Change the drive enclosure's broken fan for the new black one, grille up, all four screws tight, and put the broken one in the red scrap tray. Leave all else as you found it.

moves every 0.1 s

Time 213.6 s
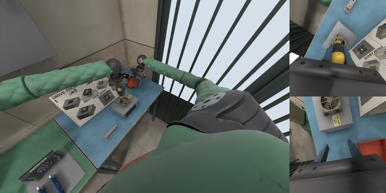C551 R483655413475590465418500558060e606620371 L459632364499600498402500522029e358567290 E462550

hold
L500500498
L499502498
L499504498
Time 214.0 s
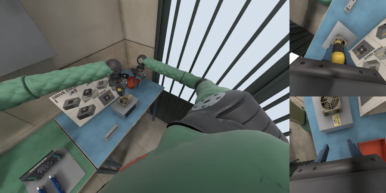C551 R483656413475590465418500558060e606620371 L459633364499600498402500522029e357567290 E462550

L500505499
L500504499
L500504499
hold
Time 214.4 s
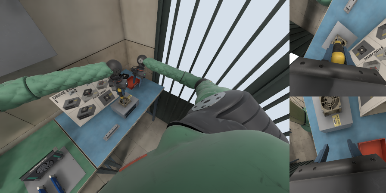C550 R483656413475590465418500558060e606620371 L459634364499600498402500522029e358568291 E462550

L501503498501499500500
L499502498501491499500
L500502498501480499500
L501502499500471500500
